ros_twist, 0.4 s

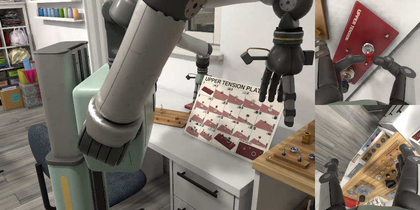R 467 -131 376, 0 0 -100, 0 100 0, 126, tips 0 -75 145, 23 74 147, 0 74 147, -23 74 147. L 320 809 72, 0 0 -100, 27 96 0, 13, tips 0 19 129, 23 -89 140, 0 -11 130, -23 -88 141. Base. Camera 261 -788 629, -12 93 -35, 99 11 -4

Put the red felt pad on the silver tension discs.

right_twist: {linear: {x: 0.000, y: 0.000, z: 0.000}, angular: {x: 0.00, y: 0.00, z: 0.00}}
right_gripper: {position: 0.126}
right_thumb: {thumb_x: 0.000, thumb_y: 0.000, thumb_z: 0.000}
right_index: {index_x: 0.000, index_y: 0.000, index_z: 0.000}
right_middle: {middle_x: 0.000, middle_y: 0.000, middle_z: 0.000}
right_ring: {ring_x: 0.000, ring_y: 0.000, ring_z: 0.000}
left_twist: {linear: {x: 0.002, y: -0.006, z: -0.010}, angular: {x: 0.00, y: 0.00, z: 0.00}}
left_gripper: {position: 0.000}
left_thumb: {thumb_x: 0.000, thumb_y: 0.000, thumb_z: 0.000}
left_index: {index_x: 0.000, index_y: 0.000, index_z: 0.000}
left_middle: {middle_x: 0.000, middle_y: 0.000, middle_z: 0.000}
left_ring: {ring_x: 0.000, ring_y: 0.000, ring_z: 0.000}
cmd_vel: {linear: {x: 0.000, y: 0.000}, angular: {z: 0.000}}
